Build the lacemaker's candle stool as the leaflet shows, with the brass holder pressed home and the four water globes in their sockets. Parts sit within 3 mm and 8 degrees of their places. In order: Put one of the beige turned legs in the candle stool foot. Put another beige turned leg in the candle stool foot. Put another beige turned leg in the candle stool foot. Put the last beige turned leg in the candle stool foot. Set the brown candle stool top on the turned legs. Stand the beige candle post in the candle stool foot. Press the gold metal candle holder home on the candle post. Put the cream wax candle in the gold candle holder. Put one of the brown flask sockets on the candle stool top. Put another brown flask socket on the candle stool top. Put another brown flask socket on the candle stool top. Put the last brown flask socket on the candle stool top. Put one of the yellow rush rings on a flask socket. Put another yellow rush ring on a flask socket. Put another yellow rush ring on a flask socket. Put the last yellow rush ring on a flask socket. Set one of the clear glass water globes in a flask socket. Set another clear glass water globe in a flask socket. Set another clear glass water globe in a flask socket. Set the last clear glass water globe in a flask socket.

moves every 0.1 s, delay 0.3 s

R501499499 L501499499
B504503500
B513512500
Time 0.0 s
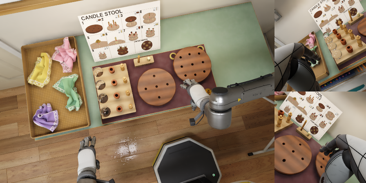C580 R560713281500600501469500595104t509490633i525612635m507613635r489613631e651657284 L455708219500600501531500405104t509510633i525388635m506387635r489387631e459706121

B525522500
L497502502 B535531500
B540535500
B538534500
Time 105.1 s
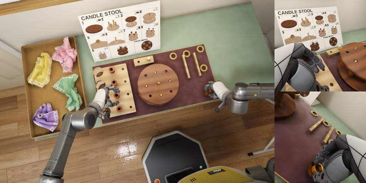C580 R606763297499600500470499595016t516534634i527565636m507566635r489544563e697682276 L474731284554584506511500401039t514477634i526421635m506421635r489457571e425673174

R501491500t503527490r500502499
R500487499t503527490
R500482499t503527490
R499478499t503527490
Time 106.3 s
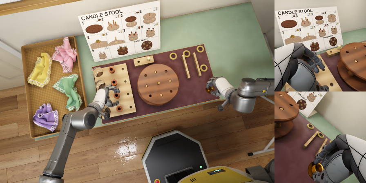C580 R599741297499600501470499595016t516534634i527565636m507566635r489547560e694672278 L474731284554584506511500401039t514477634i526421635m506421635r489457571e425673174

R462480502t503527490 L501499499
R460485503t503527490
R459490503t503527490
R459493504t503527490
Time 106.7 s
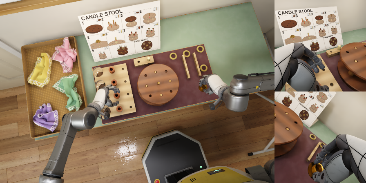C580 R587732297499600500469499595016t516534634i527565636m507566635r489547560e681669287 L474731284554584506511500401039t514477634i526421635m506421635r489457571e425673174

R458496505t503527490
R458498505t503527490
R458498505t503527490
R459498505501500501500t503527490
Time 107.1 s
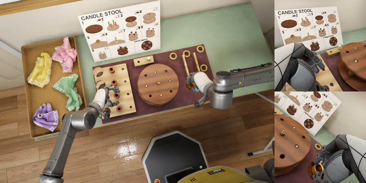C580 R568727299500600500470500595016t516534634i527565635m507566635r489547560e662670296 L474731284554584506511500401039t514477634i526421635m506421635r489457571e425673174

R460498506t503527490
R463499506t503527490
R466499505t503527490
R470499504t503527490
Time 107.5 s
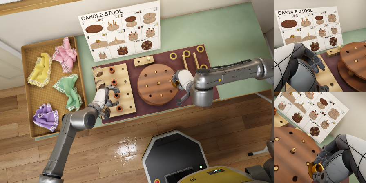C580 R549727302500600500470500595016t516534634i527565635m507566635r489547560e644671300 L474731284554584506511500401039t514477634i526421635m506421635r489457571e425673174

R475500503t503527490
R480502502t503527490
R487505501501500501500t503527490
R493508501t503527490i496485494
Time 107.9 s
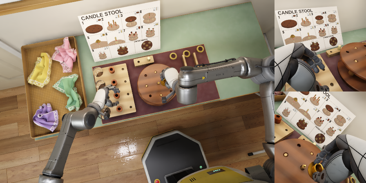C580 R535726304500600500470500595016t516534634i527565635m506566635r489547560e629672301 L474731284554584506511500401039t514477634i526421635m506421635r489457571e425673174

R498508500t503527490
R500505500t503527490
Rt503528490
Rt502520493i498489496m500490496
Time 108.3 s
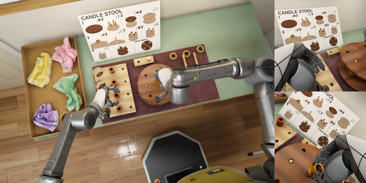C580 R529729304499600501470499595016t516534634i526565635m506566635r489547560e623673300 L474731284554584506511500401039t514477634i526421635m506421635r489457571e425673174

Rt502519494m500491496
Rt502520494
R502499499t502520494
R502500499t502520493i498490496
R502501499t502520493
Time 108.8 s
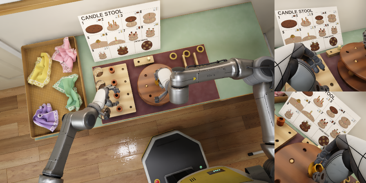C580 R529730305499600501470499595016t516533634i525565635m507566635r489547560e623674300 L474731284554584506511500401039t514477634i526421635m506421635r489457571e425673174

R502501499t502520493
R502502499t502520494
R501502499t502520494
R501502499t502520494
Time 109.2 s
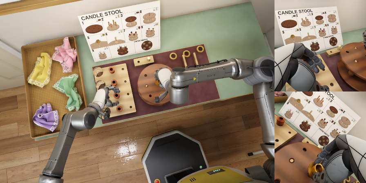C580 R529731305499600501470499595016t516533634i525565635m507566635r489547560e623674300 L474731284554584506511500401039t514477634i526421635m506421635r489457571e425673174

R501502499t502520493
R501503499t502520493i499490497
R502503500t502520493
R502503500t502523492i498489496m499490495
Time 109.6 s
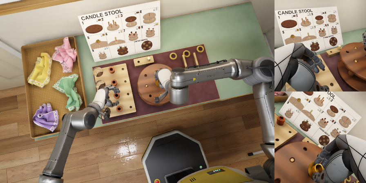C580 R529732304499600501470499595016t516533634i525565635m507566635r489547560e623675300 L474731284554584506511500401039t514477634i526421635m506421635r489457571e425673174

R502503500t503526491i497487496m499488495
R502503499t503528489i497486495m500487494
R502503499t503528490
Rt503528490
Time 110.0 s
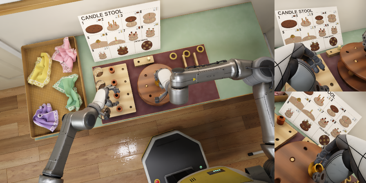C580 R529732305499600501469498595016t516533634i526565635m507566635r489547560e623675300 L474731284554584506511500401039t514477634i526421635m506421635r489457571e425673174

Rt503528490
Rt503528490
Rt503528490
R502504500t503528490
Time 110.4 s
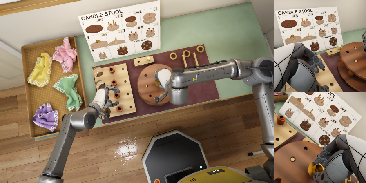C580 R529733304499600501469498595016t516533634i525565635m508566635r489547560e623675300 L474731284554584506511500401039t514477634i526421635m506421635r489457571e425673174

R502505500t503528490
R501506500t503528490
R501505499t503528490
R502505499t503528490
R502507500t503528490
R502508500t503528490
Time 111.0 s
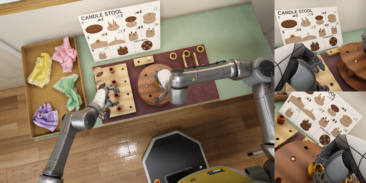C580 R529734305499600501469498595016t516533634i525565635m508566635r489547560e623676300 L474731284554584506511500401039t514477634i526421635m506421635r489457571e425673174

R502509500t503528490
R502510500t503528489
R502511500t503528489
Rt503528489
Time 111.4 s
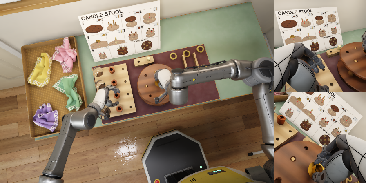C580 R529734304498600501469498595016t516533634i525564635m508566634r489547560e623676300 L474731284554584506511500401039t514477634i526421635m506421635r489457571e425673174

Rt503528490
Rt503528490
Rt503528490i498487495
Rt503528490
R502512499t503529489
R502513499t503529489m498488495
R502514500t503529489
R503515500t503528489
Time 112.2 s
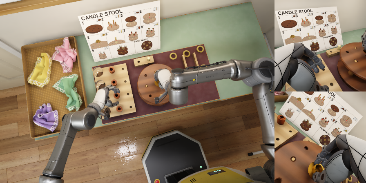C580 R529734304498600501470498595016t516533634i525564635m508566634r489547560e623676300 L474731284554584506511500401039t514477634i526421635m506421635r489457571e425674174

R503516500t503528490
Rt503528490
R502517500t503528490
Rt503528490
Rt503528490
Rt503528490
R503516500t503528490
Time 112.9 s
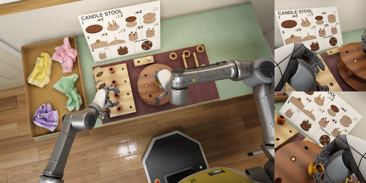C580 R529734304498600502469498595016t516533634i525565635m506565634r489547560e623676300 L474731283554584506511500401039t514477634i526421635m506421635r489457571e425674174

R503514499t503528490
R503511499t503528490
R502507500t503528490
R502504500t503528490
R502501499t503528490
R502499499t503528490e500504500
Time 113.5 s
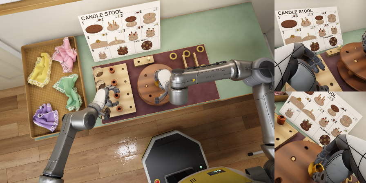C580 R529734304498600501469498595016t516533634i525565635m506566634r489547560e623676300 L474731284554584506511500401039t514477634i526421635m506421635r489457571e425674174

R502497499t503528490
R502495499t503528489m500487494
R502494499t503528490
R501494499t503527490
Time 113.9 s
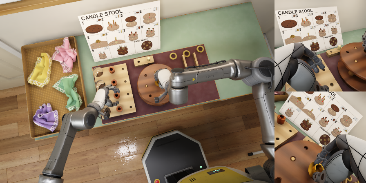C580 R529734305499600501469499595016t516533634i526565635m506566635r489547560e623676300 L474731284554584506511500401039t514477634i526421635m506421635r489457571e425673174

Rt503528490
Rt503528490
Rt503528490
Rt503528489
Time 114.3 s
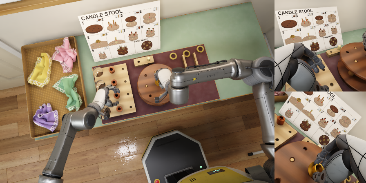C580 R529732304499600501470499595016t516534634i526565635m506566635r489547560e623676300 L474731284554584506511500401039t514477634i526421635m506421635r489457571e425673174

Rt503528489
R502501499t503528489
R502502499t503528489
R501503500t503527489
R501503500t503527490
R502503499t503527490
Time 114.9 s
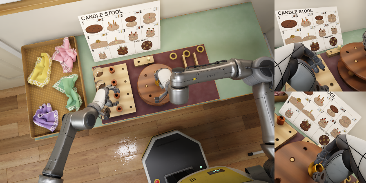C580 R529732304499600501470499595016t516534634i526565635m506566635r489547560e623675300 L474731284554584506511500401039t514477634i526421635m506421635r489457571e425673174

R502502499t503528490
Rt503528490
Rt503528489
Rt503528489
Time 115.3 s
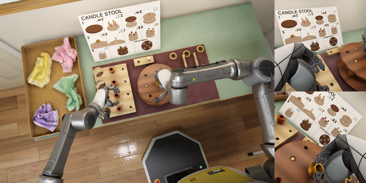C580 R529734304499600501470499595016t516534634i526565635m506566635r489547560e623676300 L474731284554584506511500401039t514477634i526421635m506421635r489457571e425673174

Rt503528489
Rt502521493i498490497m500490496
Rt501507498i499496499m500496499
Rt500499500i500501500m499500500
Rm500501500
Ri500501500
R501500499t500500499i500501500m500501500
Rt500498500i500503500m500503500
Rt499494500i500508500m500507500r500498503
Rt499491500i500513499m500512499r500497507
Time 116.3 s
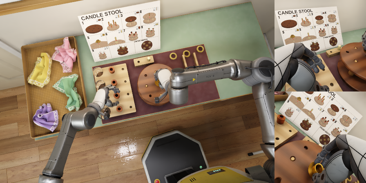C580 R529734304499600501470499595020t515531634i526567635m506568635r489547560e623676300 L474731284554584506511500401039t514477634i526421635m506421635r489457571e425673174

Rt498490500i499517499m500515499r500497507
Ri500511500m500510500r500499506
Ri500503501m500502501r500500504
Ri500498501r500500503
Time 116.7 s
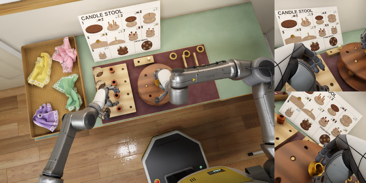C580 R529734304499600501470499595038t514524634i526578635m506578635r489544565e623676300 L474731284554584506511500401039t514477634i526421635m506421635r489457571e425673174

hold
hold
R501497499
R501494499
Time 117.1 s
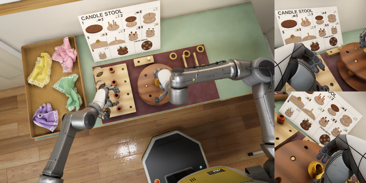C580 R529734304499600501470499595048t513519634i525583635m506583635r489544571e623677300 L474731284554584506511500401039t514477634i526421635m506421635r489457571e425673174

R501490500 L503498502
R502486500 L504497506499499502500
R504480500 L507495512498499504500
R508477501 L511494518497499505500
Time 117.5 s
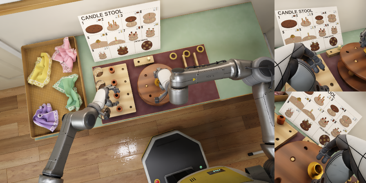C580 R529733304499600501470499595048t513519634i525583636m506583635r489544571e623676300 L474731284554584506511500401039t514477634i526421635m506421635r489457571e425673174

R518481504 L514492526496498507500
R529488507 L517491532495498509500e510489547
R539494511499499502500 L521489538495497510500
R544497511497497505500 L523488541495497511500
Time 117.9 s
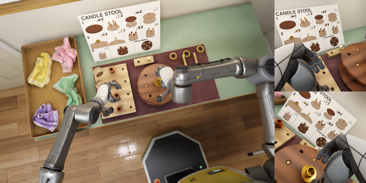C580 R531725305499600501469498595048t513519634i525583636m506583635r489544571e624671300 L476730290550587504512497401039t514477634i526421635m506421635r489457571e425672181

R547499512496495507500 L525489543494497511500
R547499512495495508500 L526491543494497511500
R547499513494494510500 L528494542494497512500
R547499513493493512500 L530497541494497512500
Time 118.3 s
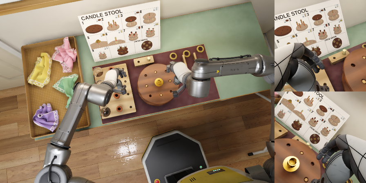C580 R547722310494600499467499594048t513519634i525583636m506583635r489544571e642670300 L484726306538593498517491402039t514477634i526421635m506421635r489457571e430667201

R547500513493492513500 L532502539494497512500
R546500512493492513500 L534506538495497511500
R542500511493492513500 L534509536496498510500
R538500511493492513500 L534512534496498509500
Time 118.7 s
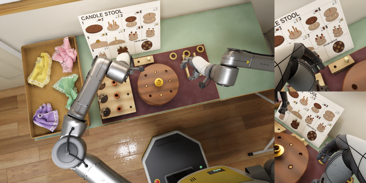C580 R565722315481598489458502591048t513519634i525583636m506583635r489544571e670673293 L494725324524597490523484404039t514477634i526421635m506421635r489457571e444663225

R532501509493492513500 L532515531497498508500
R527500508493493512500 L529519527498499506500
R521500506494494511500 L523525521499499504500
R516500505495495509500 L517529514
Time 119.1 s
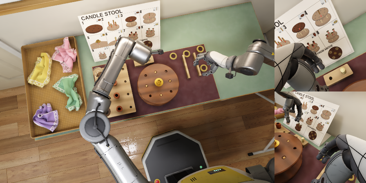C580 R582722319466591477447502585048t513519634i525583636m506583635r489544571e692677280 L508729339511598483528480406039t514477634i526421635m506421635r489457571e464663246

R510501503497497507500 L510530506500500501500
R505500501498498504500 L504529500
R502499500499499502500 L502526498
L500522497
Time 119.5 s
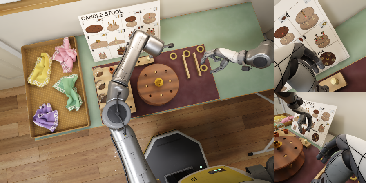C580 R590722322457584468441500580048t513519634i525583636m506583635r489544571e700683272 L516738347507598481531480407039t514477634i526421635m506421635r489457571e480668256

L500517497
L500512497
L500508498
L500505498
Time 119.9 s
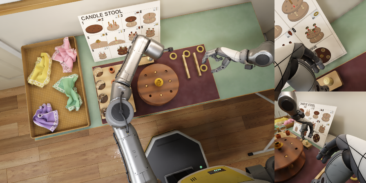C580 R591722322454582465439499579048t513519634i525583636m506583635r489544571e701686271 L517749348506598480530479407039t514477634i526421635m506421635r489457571e483674258

hold
hold
R499499498
hold
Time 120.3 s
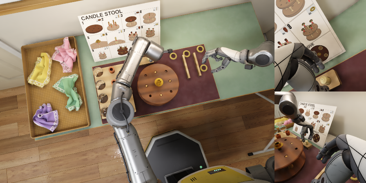C580 R591722322454582465439500579048t513519634i525583636m506583635r489544571e701686271 L518753347506598480530479407039t514477634i526421635m506421635r489457571e483677258

hold
hold
R499499498 L498499498
R498499498
L498499498
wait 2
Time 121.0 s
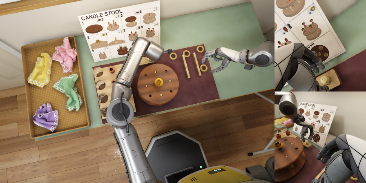C580 R591722322454582465439500579048t513519634i525583636m506583635r489544571e701686271 L517753347506598481530480407039t514477634i526421635m506421635r489457571e483677258

hold
L500500498
L500501498
L501503497
L501505497
L501507496
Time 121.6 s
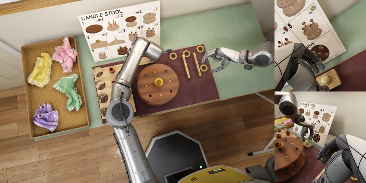C580 R591722322454582465439500579048t513519634i525583636m506583635r489544571e701686271 L517753347506598481530480407039t514477634i526421635m506421635r489457571e483677257

L500507497
L500505497
L500503497
hold
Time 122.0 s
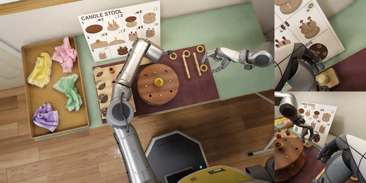C580 R591722322454582465439500579048t513519634i525583636m506583635r489544571e701686271 L518756347506598481530480407039t514477634i526421635m506421635r489457571e483678257

hold
L499499499
hold
Lt500499500i500501500m500501500
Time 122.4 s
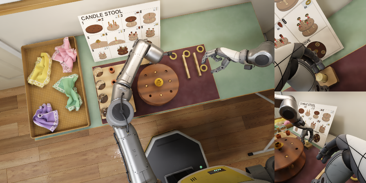C580 R591722322454582465439500579048t513519634i525583636m506583635r489544571e701686271 L518758346506598481530480407039t514477634i526421635m506421635r489457571e483679257

Lt501495500i500505500m500504500
Lm500504500
Lt501496500i500505500m500504500
Lt501497500i500505500m500504500
Lt500497500i500505500m500504500
Lt501497500i500505500m500504500
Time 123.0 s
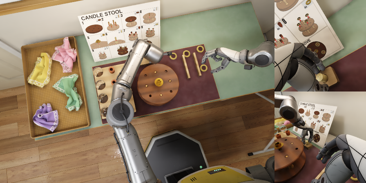C580 R591722322454582465439500579048t513519634i525583636m506583635r489544571e701686271 L518758346506598481530480407032t515473634i526425635m506424635r489457571e483679257

Lt501497500i500505500m500504500
Lt501497500i500505500m500504500
Lt501497500i500505500m500505500
Lt501497500i500505500m500505500
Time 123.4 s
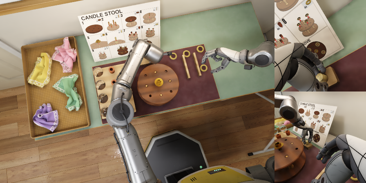C580 R591722322454582465439500579048t513519634i525583636m506583635r489544571e701686271 L518758346506598481530480407022t515469634i526432635m506430635r489457571e483679257

Lt501496500i500505500m500505500
Lt500501500i500505500m500499500
Lt500499500i499501500m500501500
Lt501494499i499502499m500504499r500500499
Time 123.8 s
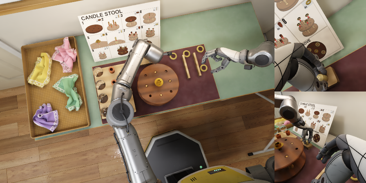C580 R591722322454582465439500579048t513519634i525583636m506583635r489544571e701686271 L518758346506598481530480407013t516466634i526439636m506435636r489457571e483679257

Lt501490498m500505498r500500497
Lt501492498i499503499
Lt501492498i499505499m500507498r500500497
L500497498t500492498i499505498r500500497
